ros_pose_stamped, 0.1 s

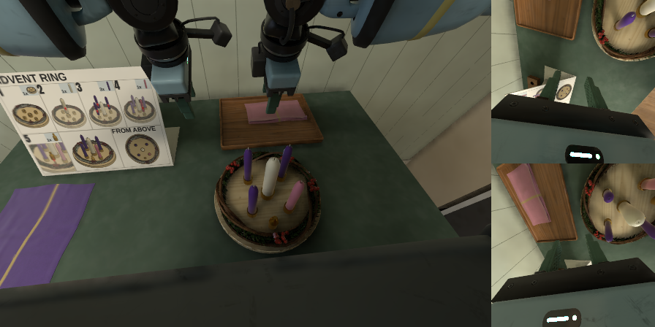R 527 -97 271, 30 0 -95, -95 1 -30, 46. L 527 77 272, 29 0 -96, -96 1 -29, 46. Base. Head -6 54. Camera 181 -10 515, 58 -6 -81, -10 -99 0
right_pose: {position: {x: 0.5274, y: -0.0973, z: 0.2708}, orientation: {x: -0.697, y: 0.701, z: -0.106, w: 0.107}}
right_gripper: {position: 0.0463}
left_pose: {position: {x: 0.5269, y: 0.0767, z: 0.2719}, orientation: {x: -0.694, y: 0.704, z: -0.105, w: 0.105}}
left_gripper: {position: 0.0461}
base: {forward: 0.0000, left: 0.0000, turn_left: 0.000}
head: {pan: -0.101, tilt: 0.948}

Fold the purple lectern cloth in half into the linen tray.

right_pose: {position: {x: 0.5268, y: -0.0951, z: 0.2713}, orientation: {x: -0.697, y: 0.701, z: -0.107, w: 0.107}}
left_pose: {position: {x: 0.5266, y: 0.0785, z: 0.2719}, orientation: {x: -0.695, y: 0.703, z: -0.106, w: 0.106}}
base: {forward: -0.0009, left: 0.0095, turn_left: 0.000}
